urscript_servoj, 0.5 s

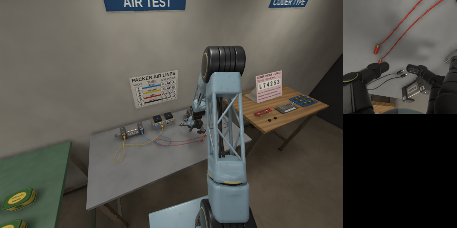R joints 14 39 -2 114 -14 13 -41, 694 -198 94, 22 -14 -97, 76 64 8, 41, tips 0 -39 163, 30 124 157, 0 26 160, -30 122 160. Torso joints 605. Base. Camera 22 181 915, 73 -19 -65, -26 -97 0
servoj([0.2509, 0.6861, -0.0265, 1.9886, -0.2516, 0.2240, -0.7231])
rq_move(186)
set_thumb([0.000, -0.039, 0.163])
set_index([0.030, 0.124, 0.157])
set_middle([0.000, 0.026, 0.160])
set_ring([-0.030, 0.122, 0.160])
set_torso([0.605])
set_base([0.000, 0.000, 0.0000])

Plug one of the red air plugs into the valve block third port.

servoj([0.3005, 0.7648, -0.0948, 1.9032, -0.1309, 0.2877, -0.6517])
rq_move(214)
set_thumb([0.000, -0.025, 0.158])
set_index([0.030, 0.124, 0.158])
set_middle([0.000, 0.023, 0.160])
set_ring([-0.030, 0.125, 0.157])
set_base([0.000, 0.000, 0.0001])
